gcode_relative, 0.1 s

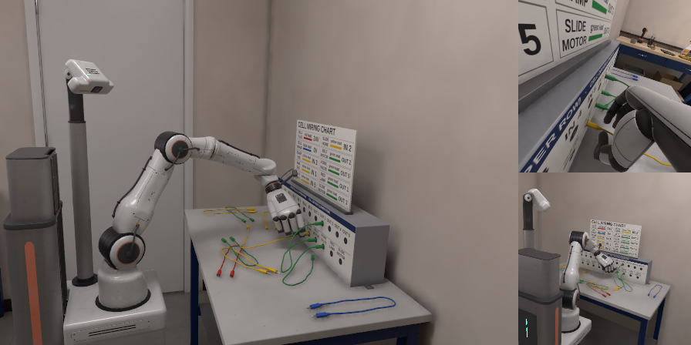R 704 20 52, 35 -5 -94, -13 -99 0, 8, tips 24 46 154, 25 88 156, 9 62 105, -14 57 94, -30 55 85. Base. Camera 37 -1193 573, 37 91 -20, 93 -37 4

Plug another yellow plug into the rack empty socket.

G91 G1 X-2.6 Y0.2 Z13.6 A0.0 B0.0 C0.0 S8.6
